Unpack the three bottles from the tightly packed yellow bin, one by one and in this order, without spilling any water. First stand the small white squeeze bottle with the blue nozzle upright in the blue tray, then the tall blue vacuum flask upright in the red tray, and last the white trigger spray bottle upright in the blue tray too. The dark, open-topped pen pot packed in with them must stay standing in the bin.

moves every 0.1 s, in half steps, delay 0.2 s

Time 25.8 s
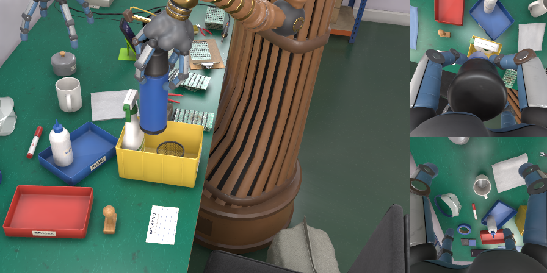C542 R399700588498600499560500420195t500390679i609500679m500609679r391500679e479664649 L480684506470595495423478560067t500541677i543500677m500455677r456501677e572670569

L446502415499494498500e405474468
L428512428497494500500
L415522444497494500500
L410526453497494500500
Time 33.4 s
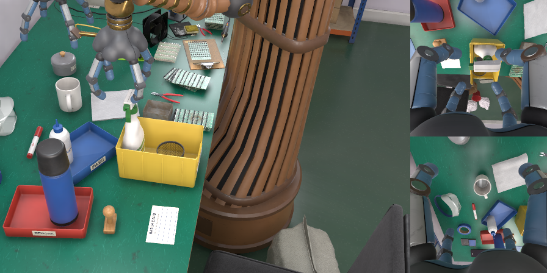C542 R399700588498600499560500420195t500390679i609500679m500609679r391500679e479664649 L459694507498600500437499577097t500558678i559500679m500442679r441500679e533660573

L513500515500500497500e493496519
L509500511e493498511
L504500505
hold
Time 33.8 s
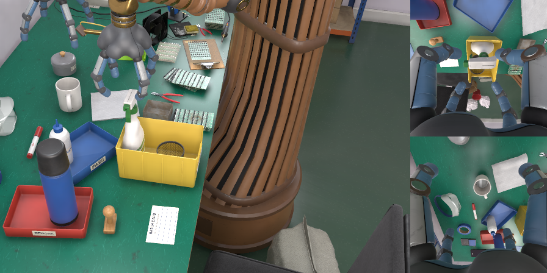C542 R399700588498600499560500420195t500390679i609500679m500609679r391500679e479664649 L462694511500600500438500579097t500558678i559500679m500442679r441500679e532659579

hold
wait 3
L504498499
hold
hold
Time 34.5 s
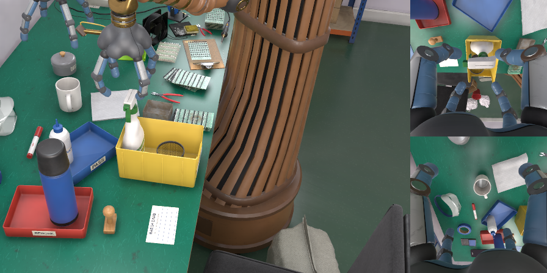C542 R399700588498600499560500420195t500390679i609500679m500609679r391500679e479664649 L462694511500600500438500578097t500558678i559500679m500442679r441500679e532659579

L503520500t500499500i498500500m500501500r502500500
L502542499t500494500i493500500m500507500r508500500
L502562499t500489500i488500500m500511500r512500500
L503574500t500489500i489500500m500511500r511500500
L503574500t500495499i490500498m500509498r509500498
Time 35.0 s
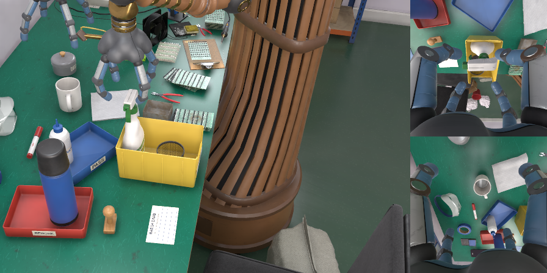C542 R399700588498600499560500420195t500390679i609500679m500609679r391500679e479664649 L462699510500600500438500578094t500557678i557500679m500443679r444500679e534660579

L503562500t500500501i498500500m500501501r502500500
L503546500t500498500i495500499m500504499r505500499
L503530500t500489497i485500495m500514496r515500495
L501514502t500499500i499500500m500502500r501500500
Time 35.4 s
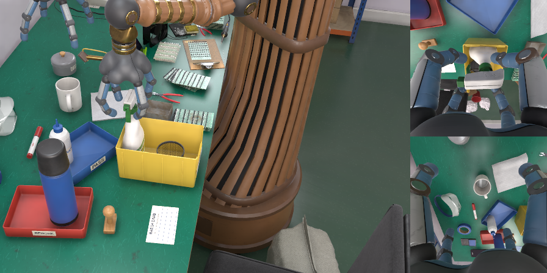C542 R399700588498600499560500420195t500390679i609500679m500609679r391500679e479664649 L461714510501600500438500578073t500547678i545500678m500454678r455500678e538662578

Lt500502501i505500502m500497502r495500502
Li509500503m500492503r490500503
hold
Lt500498500i497500500m500503500r502500500
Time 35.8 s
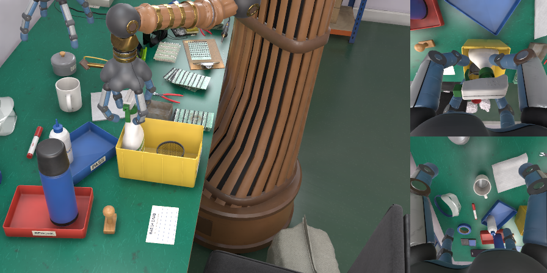C542 R399700588498600499560500420195t500390679i609500679m500609679r391500679e479664649 L461719510500600500438500578066t500544678i541500678m500458678r459500678e540663578

L504500502t500492500i491500500m500509500r510500500
L504502502t500488500i488500500m500512500r512500500
L503504500t500488500i488500500m500512500r512500500
L503504500t500488500i488500500m500513500r501500500
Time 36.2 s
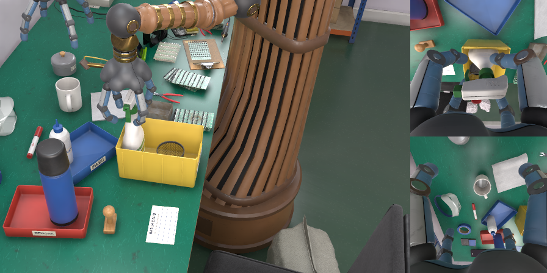C542 R399700588498600499560500420195t500390679i609500679m500609679r391500679e479664649 L461719510500600500438500578069t500545679i544500679m500456679r455500679e540663578

L503504500t500488500i488500500m500513500r498500499
Lt500494500i488500500m500513500
L502502499t500503500i487500500m500506500
L502504499t500492495i489500493m501511493r517500494
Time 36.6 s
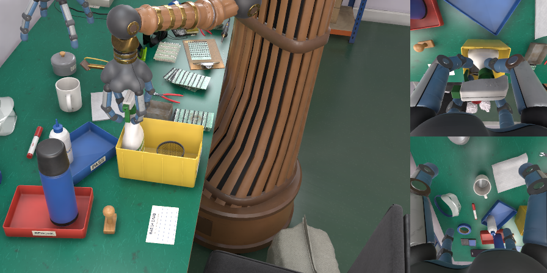C542 R399700588498600499560500420195t500390679i609500679m500609679r391500679e479664649 L462719510500600500438500578039t500530679i530500679m500471679r463500680e540663578

Lt500482490i480500485m501522484r529500488
Lt500478490i480500485m501524484r530500487
Lt500486494i493500495m500513493r520504492
Lt500485493i490500494m498515491r522506490
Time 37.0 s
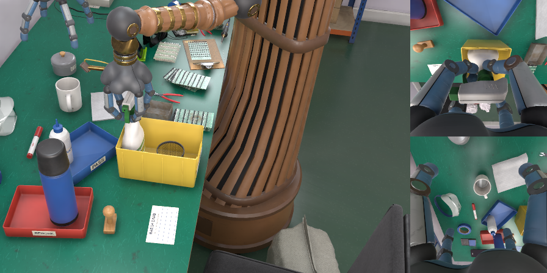C542 R399700588498600499560500420195t500390679i609500679m500609679r391500679e479664649 L462721510500600500438500578019t500523677i512500673m500485675r468497677e540663578

Lr523507489
Lm497516490
L501494502i490500494r523508489
hold
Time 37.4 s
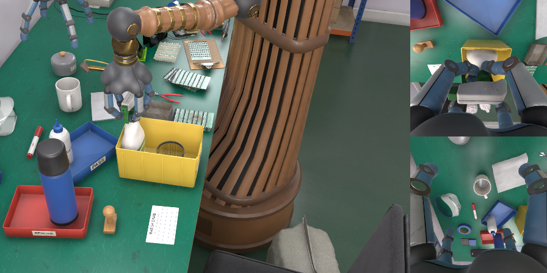C542 R399700588498600499560500420195t500390679i609500679m500609679r391500679e479664649 L462721510500600500438500579016t500522678i511500672m501486674r469496677e540663578

L501494502
hold
Li490499494m497515491r523509489
hold
L501486502
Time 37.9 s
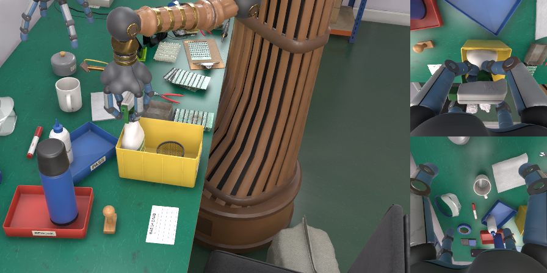C542 R399700588498600499560500420195t500390679i609500679m500609679r391500679e479664649 L461721510500600500438500579017t500522678i511500673m501486674r469497677e540663578

L501476502
L503460503t500483490i490499493m497517489r526509486
L504444502t500484491i492499494m497515490r525509487
L503422500i490499494m497516490r526509486
